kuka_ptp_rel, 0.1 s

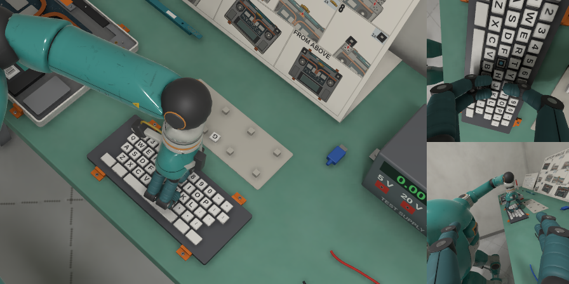R joints 2 79 43 118 -16 70 -140, 347 -253 204, 3 99 -10, 95 -6 -31, 126, tips 0 -75 146, 12 74 147, -12 74 147. L joints 112 67 -71 116 -77 91 83, 436 141 13, -10 -2 -99, 98 15 -10, 16, tips 0 16 128, 12 -17 131, -12 -16 130. Torso joints 355. Base. Camera 72 -194 1083, 39 28 -88, 66 -75 5

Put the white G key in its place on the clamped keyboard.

R: PTP_REL {A1 -0.03, A2 -0.04, A3 0.06, A4 0.03, A5 -0.01, A6 0.02, A7 0.02}
L: PTP_REL {A1 0.46, A2 0.02, A3 0.29, A4 -0.22, A5 0.52, A6 0.47, A7 -0.03}
L: GRIP(18.9)
